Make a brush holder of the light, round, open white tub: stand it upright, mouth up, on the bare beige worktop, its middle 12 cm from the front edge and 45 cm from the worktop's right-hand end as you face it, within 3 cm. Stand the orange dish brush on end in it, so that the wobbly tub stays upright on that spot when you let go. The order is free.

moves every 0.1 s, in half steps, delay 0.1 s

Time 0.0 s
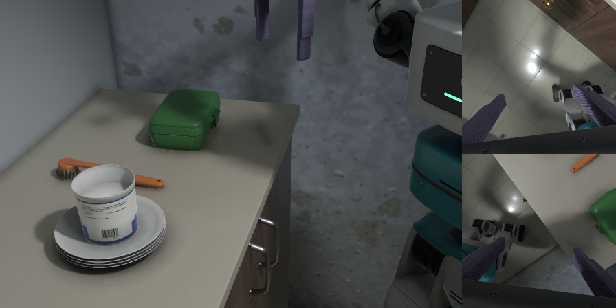C529 R520593521500600500450500587128e559549582 L569593347500600500450500587128e642543350

hold
R487506491499500502500
R468514479497500505500
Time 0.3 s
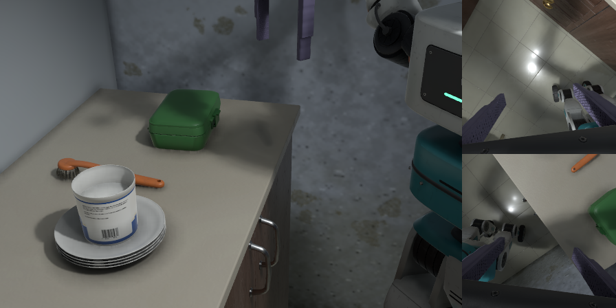C529 R520593521499600500450500587128e559549582 L569593347500600500450500587128e642543350

R444524465496500507500
R424530451494500510500
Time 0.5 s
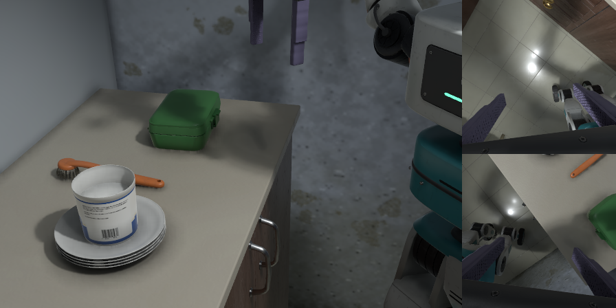C529 R515595518497600498450500587128e557548581 L569593347500600500450500587128e642543350

R412534446493500512500e458476465
R409536442493500514500e459474461
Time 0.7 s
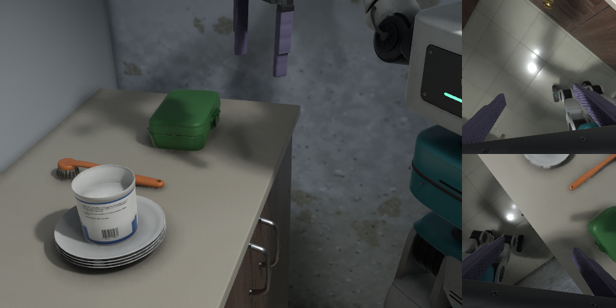C529 R506599512494600496450500587128e552546577 L569593347500600500450500587128e642543350

R409536440491500515500e454480458
R409536440491500515500e454486458
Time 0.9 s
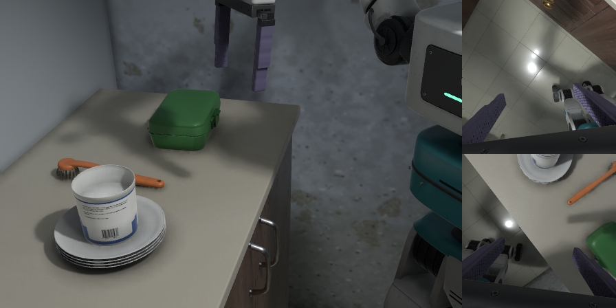C529 R494604504488599493450500587128e545542570 L569593347500600500450500587128e642543350

R407536443491500515500e454488456
R407536441491500515500
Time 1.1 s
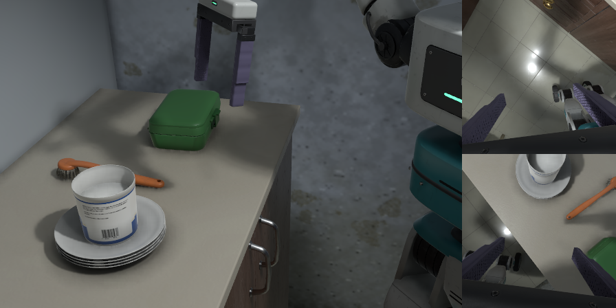C529 R486607499485598492450500587128e542541567 L569593347500600500450500587128e642544350

R407536441491500515500
R409536440491500515500e446512456
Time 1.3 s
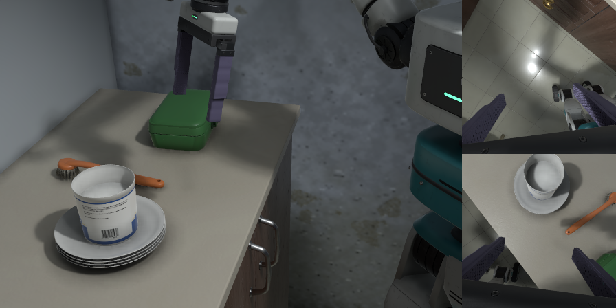C529 R476611493481597489450500587128e537539561 L569593347500600500450500587128e642543350

R409534440492500517500e444522458
R407536441492500517500e444530458
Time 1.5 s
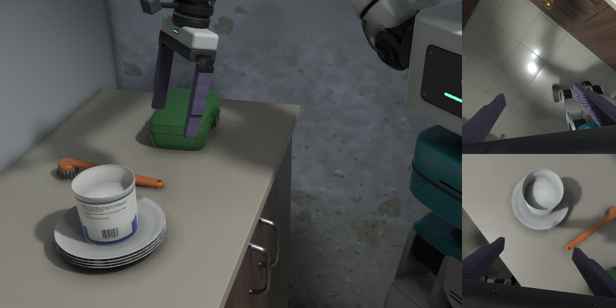C529 R464616485475596486450500587128e527541553 L569593347500600500450500587128e642543350

R409534442491500515500e446532458
R412532444491500515500e449538459
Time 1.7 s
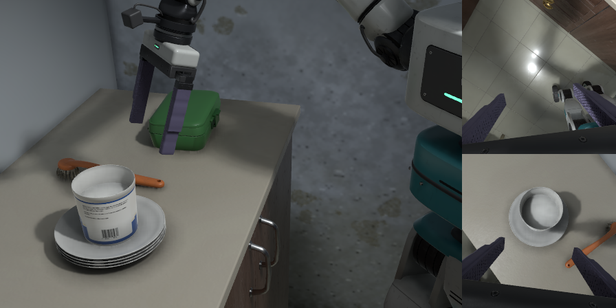C529 R456619480471594484450499587128e524543550 L569593347500600500450500587128e642544350

R424528453491500513500e458534463
R444522465494500510500e472524470
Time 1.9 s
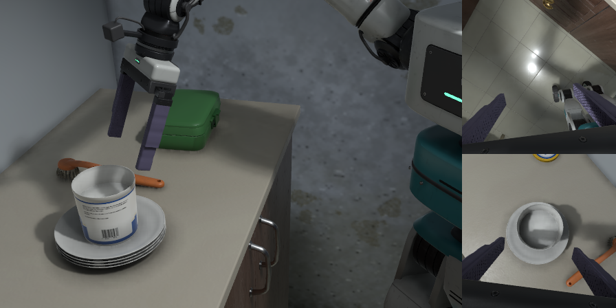C529 R446624473466592481450500587128e516549543 L569593347500600500450500587128e642543350

R466510478496500507500e485512481
R485502491
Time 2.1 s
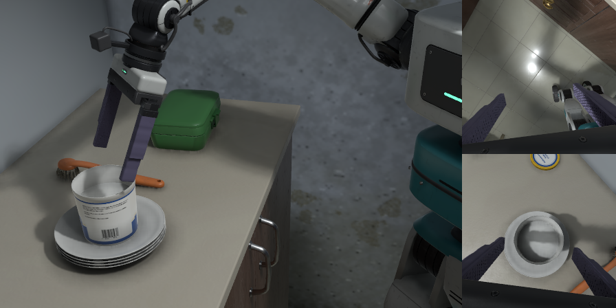C529 R442625471465591480450500587128e514550541 L569593347500600500450500587128e642543350

hold
hold
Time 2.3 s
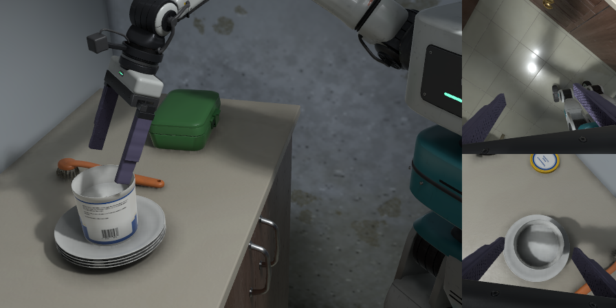C529 R441625470464591479450500587128e514551540 L569593347500600500450500587128e642543350

R500502498
R495514495
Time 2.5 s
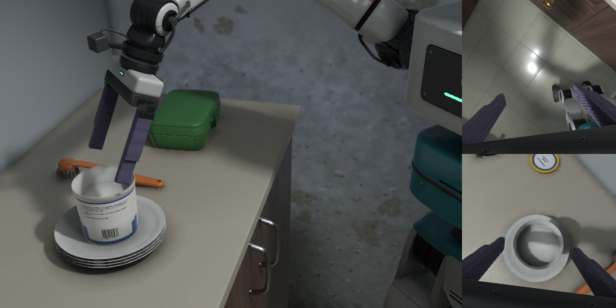C529 R441625470464591479450500587128e514551540 L569593347500600500450500587128e642543350

R488530495
R483542492
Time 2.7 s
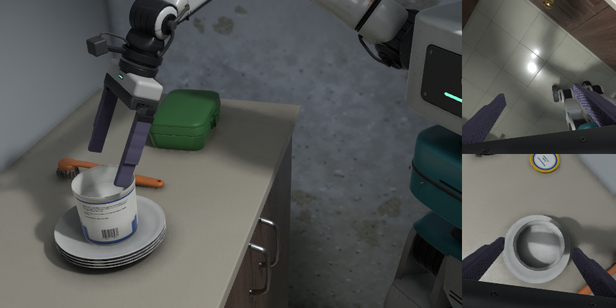C529 R440627469464591479450500587128e513551540 L569593347500600500450500587128e642543350

R481550490
R483542492
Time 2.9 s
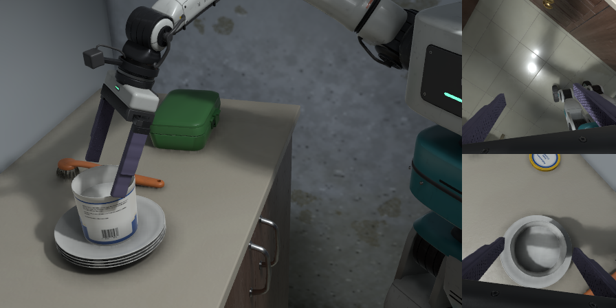C529 R438632468464591479450500587128e512553538 L569593347500600500450500587128e642543350

R488530495
R495516497
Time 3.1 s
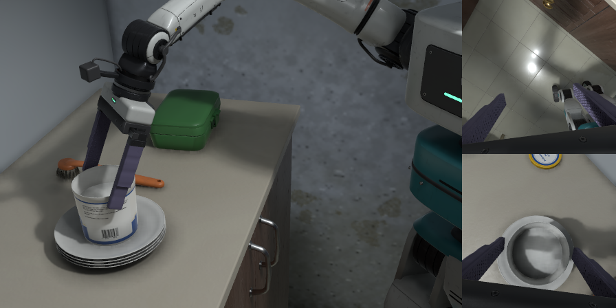C529 R437637468464591479450500587128e510555536 L569593347500600500450500587128e642543350

hold
hold
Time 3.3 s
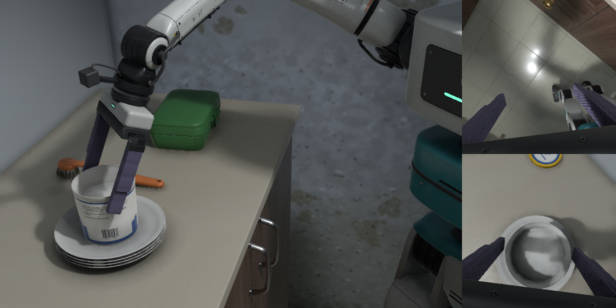C529 R436638467464591479450500587128e509556535 L569593347500600500450500587128e642543350

R500498500500500500476
hold
hold
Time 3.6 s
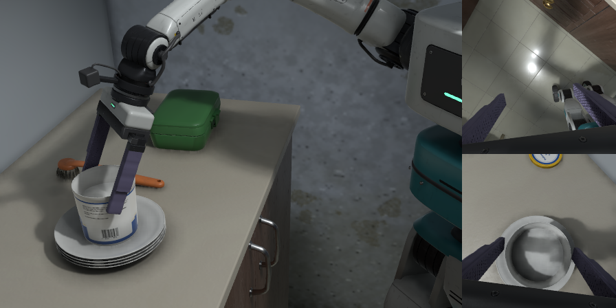C529 R436638467464591479450500587128e509556535 L569593347500600500450500587128e642543350

hold
hold
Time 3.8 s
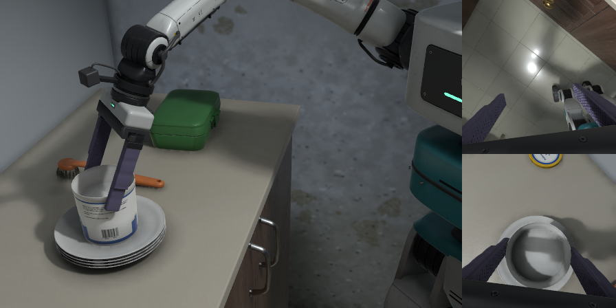C529 R436638467464591479450500587108e509556535 L569593347500600500450500587128e642543350

hold
R500496500500500500495
R500482500
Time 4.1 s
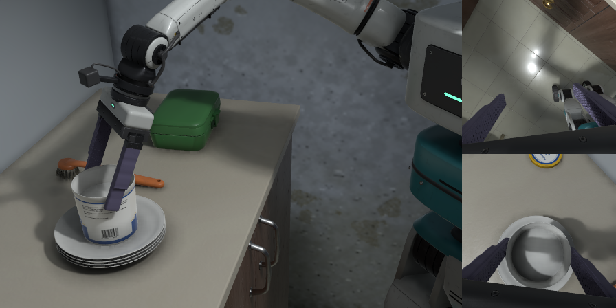C529 R436638467464591479450500587108e509556535 L569593347500600500450500587128e642543350

R500466500
R500460500
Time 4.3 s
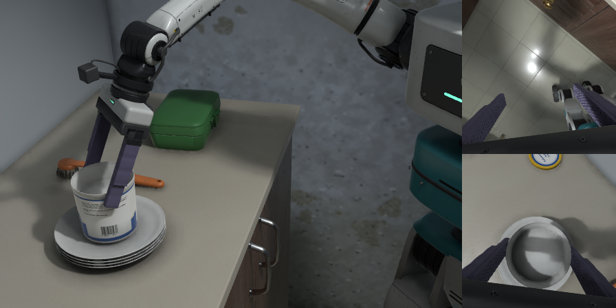C529 R436634467464591479450500587108e510554535 L569593347500600500450500587128e642543350

R500464500
R500478500
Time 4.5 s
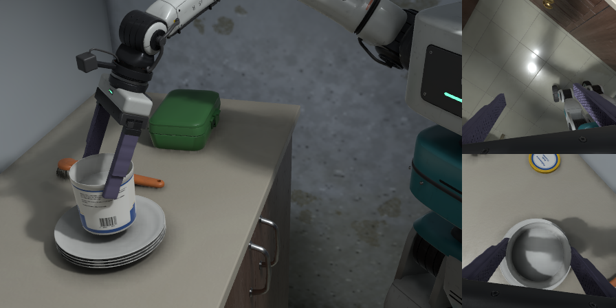C529 R436631467464591479451500587108e510554535 L569593347500600500450500587128e642543350

hold
hold
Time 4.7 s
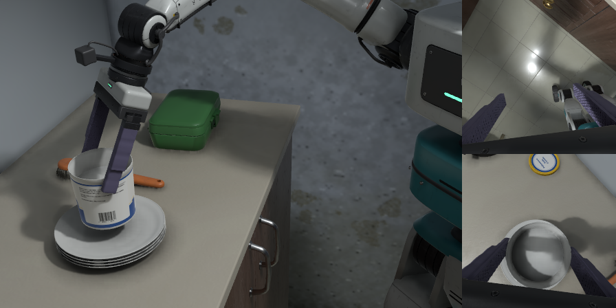C529 R436629467464591479450500587108e511553535 L569593347500600500450500587128e642543350

R514502515500506500500
R533502533500514500500
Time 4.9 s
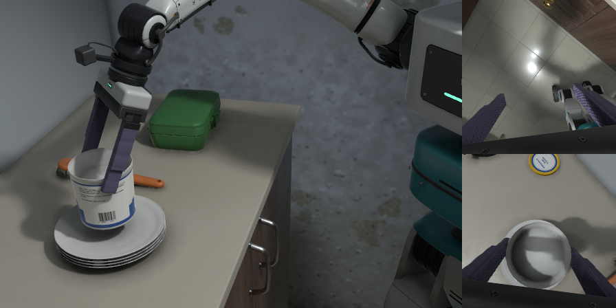C529 R437629468464591479451500587108e511553535 L569593347500600500450500587128e642543350

R551500553500524500500
R562502565500530500500
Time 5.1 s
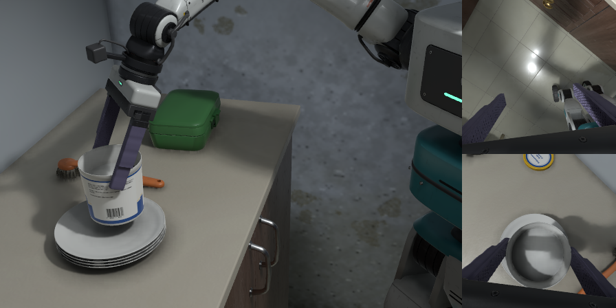C529 R443629474461591483460500592108e515549542 L569593347500600500450500587128e642543350

R568504572500532500500
R570504573501532498500e541488558
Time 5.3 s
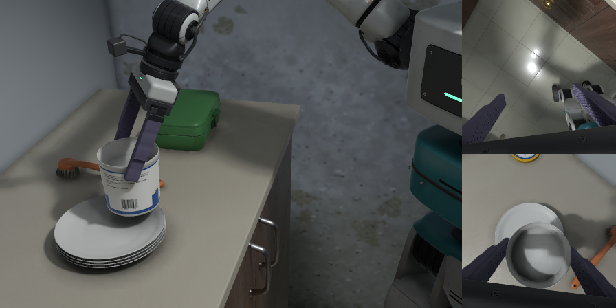C529 R448630480459590486468501595108e518548545 L569593347500600500450500587128e642543350

R570504575501534498500
R570504575501534498500
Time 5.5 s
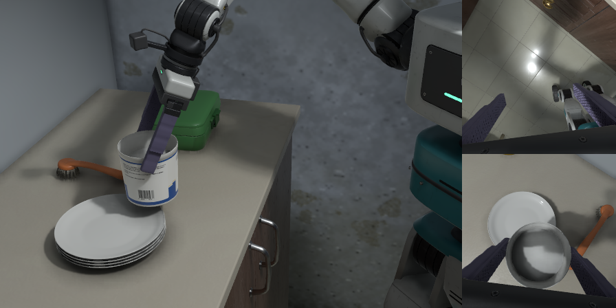C529 R456630488458590491480501598108e522546552 L569593347500600500450500587128e642543350

R572502575501534498500
R572504575501534498500
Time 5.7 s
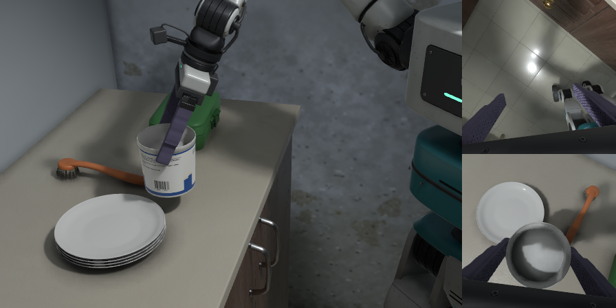C529 R464630496458590496493501600108e528546559 L569593347500600500450500587128e642543350

R570512573502534500500
R562524567504530499500
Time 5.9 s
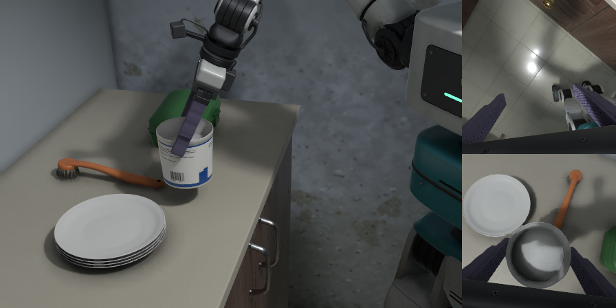C529 R472631504457590501505501600108e533547565 L569593347500600500450500587128e642543350

R540544544503520497500
R517560520
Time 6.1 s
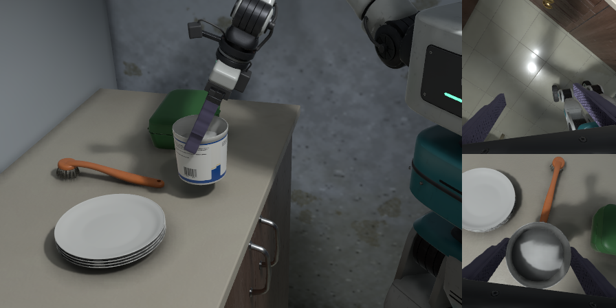C529 R478636511458591507517501599108e537549571 L569593347500600500450500587128e642543350

R504552507
R500534502500500500520
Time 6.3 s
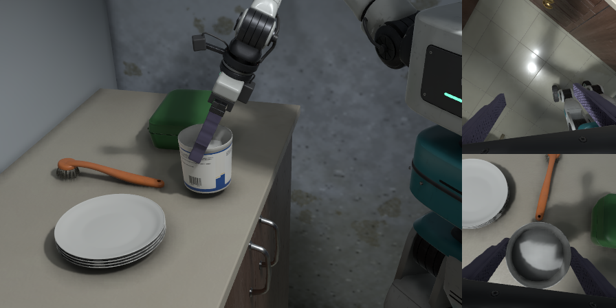C529 R479641512459591508517500598108e535550570 L569593347500600500450500587128e642543350

hold
R502504500
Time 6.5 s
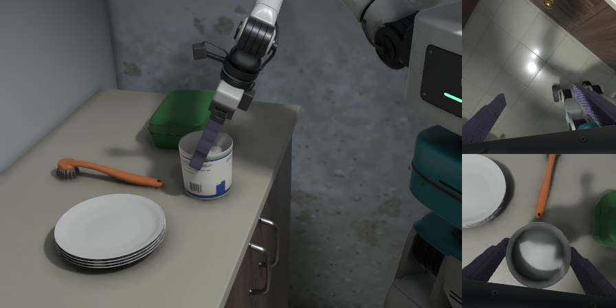C529 R479644512459591507518500598109e534551570 L569593347500600500450500587128e642543350

R500500500
hold
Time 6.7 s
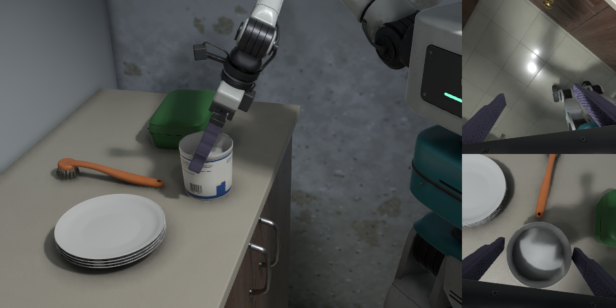C529 R479644512459591507517500598128e534552570 L569593347500600500450500587128e642543350

hold
hold
R476496504
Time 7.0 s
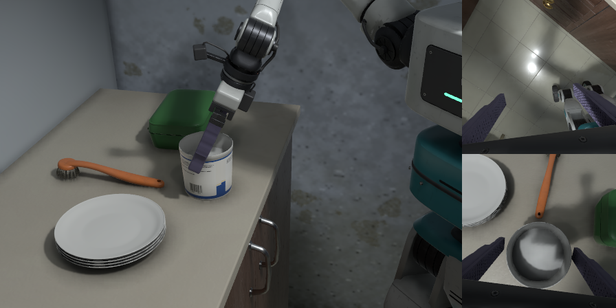C529 R479644512459591507517500598128e534552570 L569593347500600500450500587128e642543350

R451492508500502500460
R425492515500502498460
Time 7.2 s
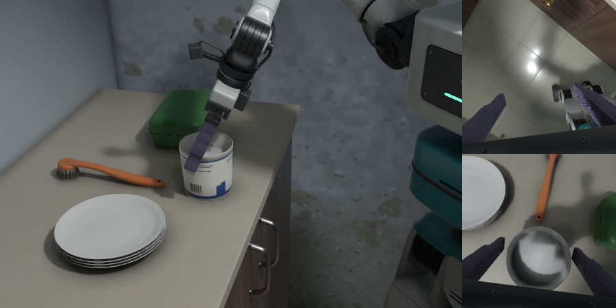C529 R475643513458591507518500598128e533552570 L569593347500600500450500587128e642543350

R407498517499502496460
R402512519499504496500
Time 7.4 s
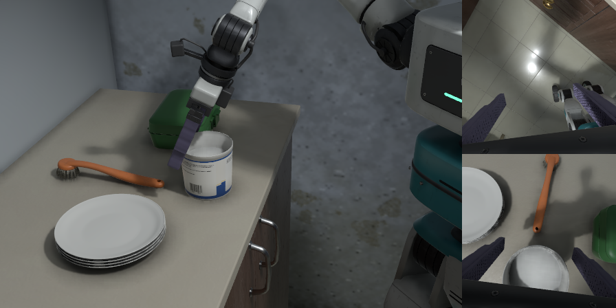C529 R466643514460591508518500598128e532552568 L569593347500600500450500587128e642543350

R403528518499506496464
R405538516499508494500
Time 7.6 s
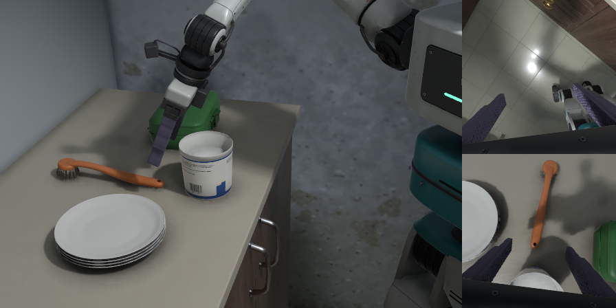C529 R455645516462592508521500598090e527553565 L569593347500600500450500587128e642543350

R411538514499506494500
R429530512497504497500
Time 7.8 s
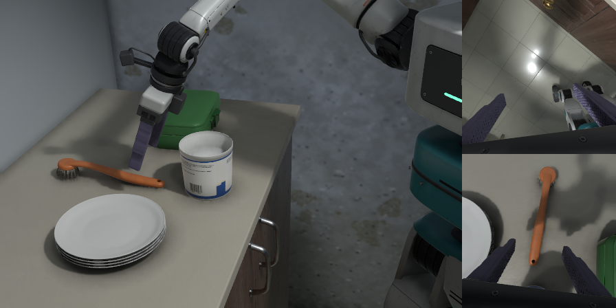C529 R445649518465593509524499597088e521555559 L569593347500600500450500587128e642543350

R452520508498504499500
R476510504
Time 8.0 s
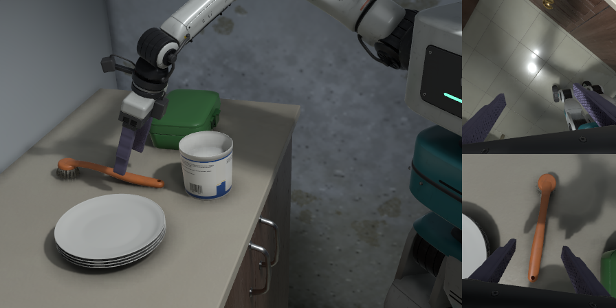C529 R438652519467594509525500597086e517558554 L569593347500600500450500587128e642543350

hold
hold
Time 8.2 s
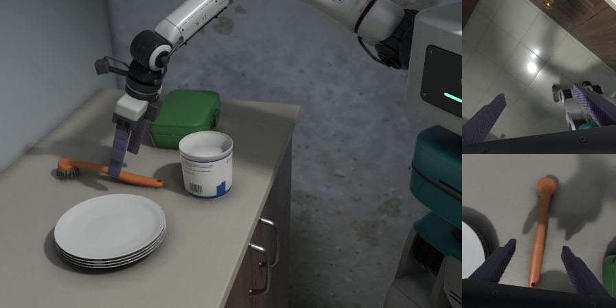C529 R436653519467594509526500597086e515559553 L569593347500600500450500587128e642543350

R500500500
hold
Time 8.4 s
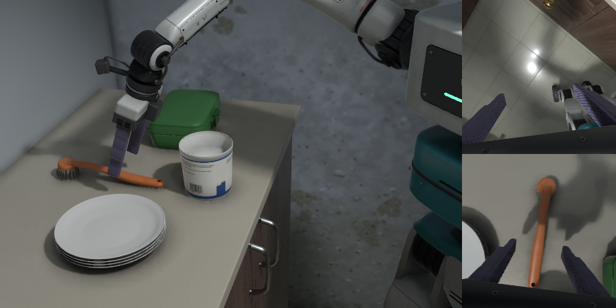C529 R436653519467594509526500597086e515559553 L569593347500600500450500587128e642543350

hold
R496514501
R494530501
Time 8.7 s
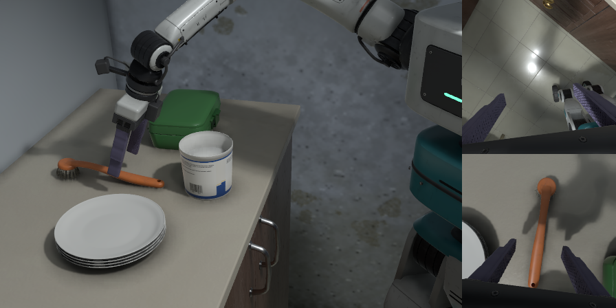C529 R436653519467594508526500597086e515559553 L569593347500600500450500587128e642543350

R492538502
R494538501500500500460
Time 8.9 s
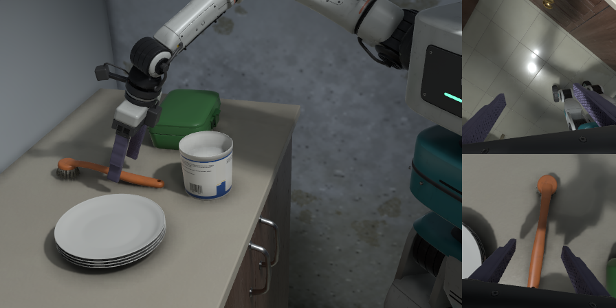C529 R435657520467594509526500597086e514560552 L569593347500600500450500587128e642543350

R496532501500500500460
R500524500500500500460
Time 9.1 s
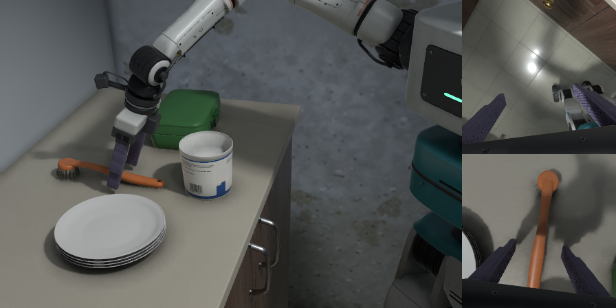C529 R435661520467594509526500597086e512562550 L569593347500600500450500587128e642543350

R500514500500500502460
R500506502500500500476
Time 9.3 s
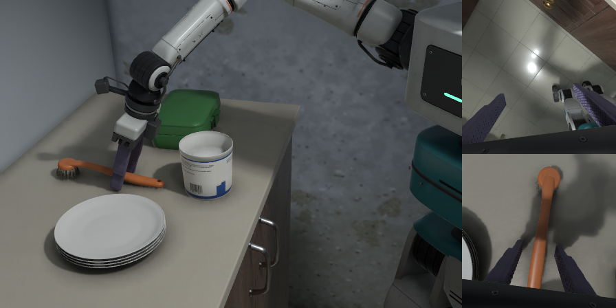C529 R435664520467594509526500597049e512563550 L569593347500600500450500587128e642543350

R500500500
R500500500500500500469
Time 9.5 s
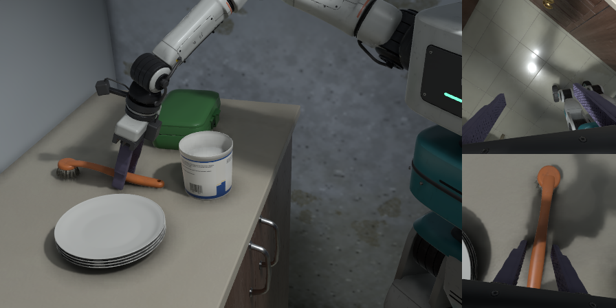C529 R435664520467594509526500597046e511563550 L569593347500600500450500587128e642543350

hold
hold
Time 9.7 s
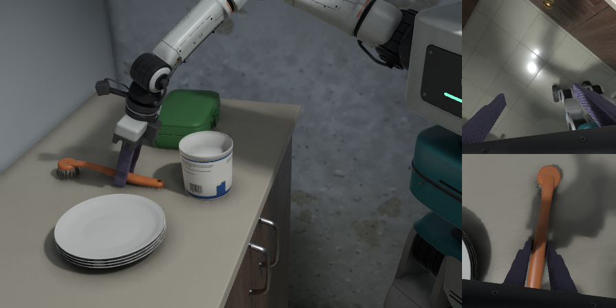C529 R435664520467594509526500597024e511563550 L569593347500600500450500587128e642543350

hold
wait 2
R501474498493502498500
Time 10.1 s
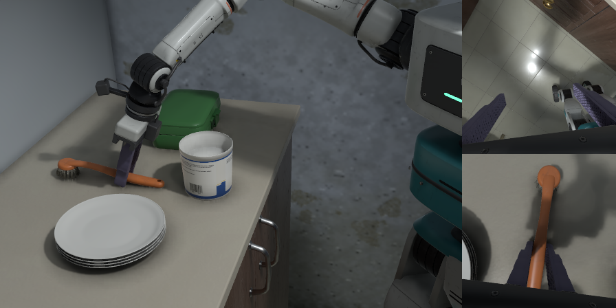C529 R435664520467594509526500597024e511563550 L569593347500600500450500587128e642543350

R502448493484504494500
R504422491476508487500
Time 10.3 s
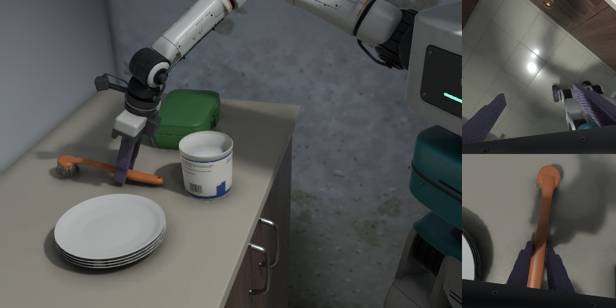C529 R435660519469595506527503596024e512563551 L569593347500600500450500587128e642544350

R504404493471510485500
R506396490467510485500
